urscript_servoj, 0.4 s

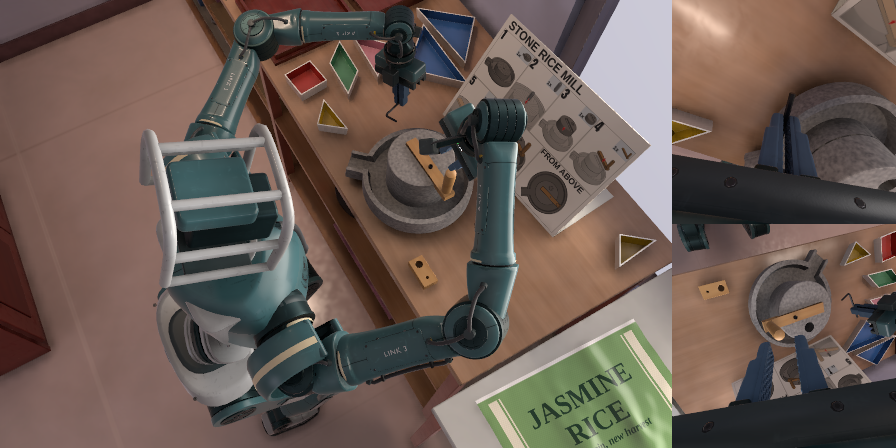R joints 120 23 -76 72 -58 104 -116, 447 -55 1148, 0 34 -94, 2 94 34, 23. L joints 108 42 -103 76 -68 88 53, 542 241 913, -2 -17 -99, 34 -93 15, 5. Torso joints 254. Base. Camera 42 -441 2027, 17 39 -91, 87 -48 -4
servoj([2.0985, 0.4009, -1.3306, 1.2573, -1.0044, 1.8151, -2.0225]) # right
rq_move(201) # right
servoj([1.8852, 0.7334, -1.7965, 1.3261, -1.1916, 1.5364, 0.9189]) # left
rq_move(244) # left
set_torso([0.254])
set_base([0.000, 0.000, 0.0000])

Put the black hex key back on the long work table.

servoj([2.0982, 0.4008, -1.3306, 1.2582, -1.0045, 1.8144, -2.0219]) # right
servoj([1.7848, 0.7047, -1.8564, 1.2544, -1.3547, 1.4864, 0.5944]) # left
rq_move(255) # left
set_base([0.000, 0.000, -0.0002])
